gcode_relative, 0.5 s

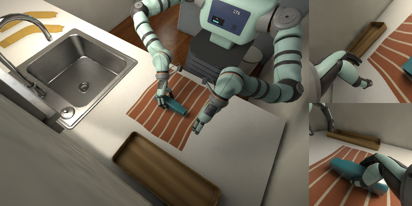R 574 13 935, -3 59 -81, 100 5 0, 36, tips 16 15 105, 18 64 105, 4 64 105. L 615 181 1009, 1 0 -100, -100 -5 -1, 56, tips 13 -5 104, 18 -74 105, 4 -74 105. Base. Camera 924 199 1606, -39 -31 -87, -62 78 0

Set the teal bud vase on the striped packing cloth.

T1 G91 G1 X0.9 Y0.5 Z0.7 A0.0 B0.0 C0.0 S40.4
T1 M100 (thumb) -1.8 -37.5 13.0
T1 M100 (index) 1.1 26.8 6.9
T1 M100 (middle) 0.0 14.4 3.2
T2 G91 G1 X12.1 Y-10.1 Z-7.9 A0.0 B0.0 C0.0 S55.7
